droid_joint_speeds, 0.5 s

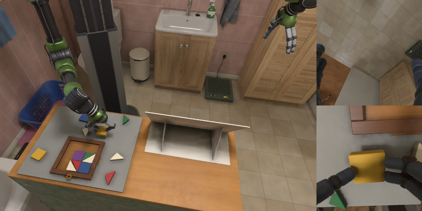R joints -7 0 98 34 -76 122, 496 -112 55, 0 0 -100, -46 -89 0, 37, tips 0 -27 129, 12 27 131, -12 27 131. L joints 45 90 1 -29 -110 -48, 545 752 415, 10 10 -99, -99 0 -10, 126, tips 0 75 145, 12 -74 147, -12 -74 147. Torso joints 781. Base. Camera 1108 -77 897, -60 26 -75, 36 93 3

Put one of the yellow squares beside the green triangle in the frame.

[0.25, 0.25, -0.35, 0.07, -0.01, -0.20, 0.83, 0.000, 0.000, 0.000, 0.000, 0.000, 0.000, 0.000, 0.000, 0.000, 0.00, 0.01, -0.02, 0.00, 0.01, 0.00, 0.00, 0.000, 0.000, 0.000, 0.000, 0.000, 0.000, 0.000, 0.000, 0.000, 0.000, 0.000, 0.000, 0.000]
